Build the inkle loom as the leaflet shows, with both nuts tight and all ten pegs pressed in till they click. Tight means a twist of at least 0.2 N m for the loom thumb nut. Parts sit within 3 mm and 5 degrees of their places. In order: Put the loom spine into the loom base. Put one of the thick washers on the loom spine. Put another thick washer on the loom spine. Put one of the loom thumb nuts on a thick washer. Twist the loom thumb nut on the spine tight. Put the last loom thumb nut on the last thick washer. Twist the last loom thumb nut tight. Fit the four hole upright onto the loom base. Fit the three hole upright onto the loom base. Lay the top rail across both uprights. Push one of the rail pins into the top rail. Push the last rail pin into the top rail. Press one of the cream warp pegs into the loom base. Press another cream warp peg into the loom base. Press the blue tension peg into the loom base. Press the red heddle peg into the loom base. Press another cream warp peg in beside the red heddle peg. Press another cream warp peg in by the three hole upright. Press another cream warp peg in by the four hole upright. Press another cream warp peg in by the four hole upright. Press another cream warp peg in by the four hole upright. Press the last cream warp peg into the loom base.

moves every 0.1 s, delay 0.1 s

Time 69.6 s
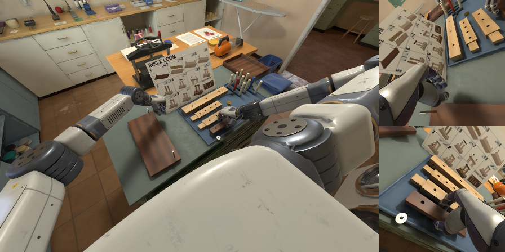C555 R550648357500600500441500580028t515525624i523568625m506568625r490543556l478542551e616539314 L462637369500600500445500417010t515469624i521445626m504442625r488442622l473443609e418577274

Lt500495500m500505500r500505500
L500501500t500495500m500505500r500505500
R500502500 L500506500t500495500
R500504501 L500513501t500495500
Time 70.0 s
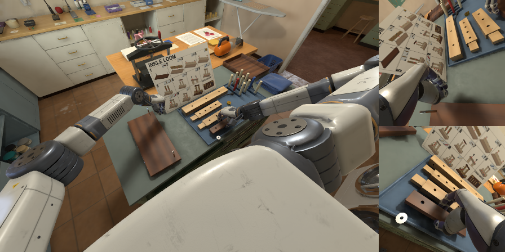C555 R550648357500600500441500580028t515525624i523568625m506568625r490543556l478542551e616539315 L462637369500600500445500417000t515463624i521449626m504447626r488447622l472447609e418577274

R500506501 L501521501t500495500
R500508500499500499500 L501526501t501493497i500504498m500502499
R500508500 L500527500t501486495i499508497m500504498
R500506500 L499523500t503478490i499513494m500506497
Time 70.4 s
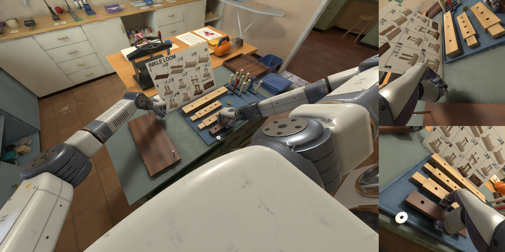C555 R550650358500600499441500580028t515525624i523568625m506568625r490543556l478542551e616541316 L462645369500600500445500417000t515459625i521449626m504449625r488449622l472447609e421581274

R500503500 L499517500t504471486i498517492m501508496
L499511500500500500500t504473486m501507496
R499501500 L499506500
hold
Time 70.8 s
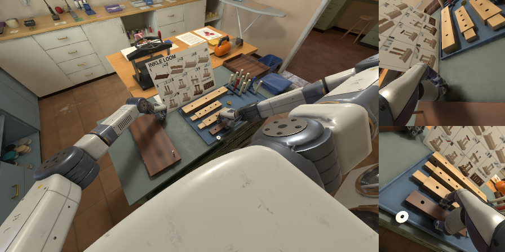C555 R550651358501600499441501580028t515525624i523568625m506568625r490543556l478542551e615542317 L461652369500600500445500417000t515454623i523450626m505451625r488449622l472447609e425585274

hold
hold
hold
hold
